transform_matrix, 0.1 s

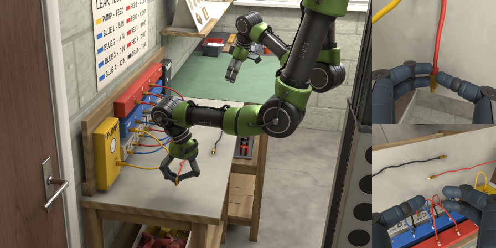R 338 -343 1107, 25 32 -91, 2 94 34, 24, tips 0 -21 129, 12 20 131, -12 20 130. L 442 104 913, 17 0 -99, -98 -10 -17, 4, tips 0 11 127, 12 -10 130, -12 -11 131. Base. Camera 185 1244 1614, 18 -90 -40, -98 -21 2
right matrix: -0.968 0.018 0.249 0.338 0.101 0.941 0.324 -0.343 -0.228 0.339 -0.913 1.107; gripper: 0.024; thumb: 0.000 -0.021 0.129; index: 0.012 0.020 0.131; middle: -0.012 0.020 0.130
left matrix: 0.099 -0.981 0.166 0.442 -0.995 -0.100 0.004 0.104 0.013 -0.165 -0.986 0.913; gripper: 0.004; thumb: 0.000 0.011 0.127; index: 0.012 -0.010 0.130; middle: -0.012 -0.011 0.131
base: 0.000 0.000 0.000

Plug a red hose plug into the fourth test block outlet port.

right matrix: -0.931 0.247 0.268 0.353 0.317 0.912 0.260 -0.288 -0.180 0.327 -0.927 1.063; thumb: 0.000 -0.021 0.130; index: 0.012 0.021 0.131
left matrix: 0.220 -0.955 0.199 0.393 -0.975 -0.207 0.088 0.130 -0.042 -0.214 -0.976 0.919; gripper: 0.000; thumb: 0.000 0.001 0.121; index: 0.012 0.001 0.123; middle: -0.012 0.000 0.124
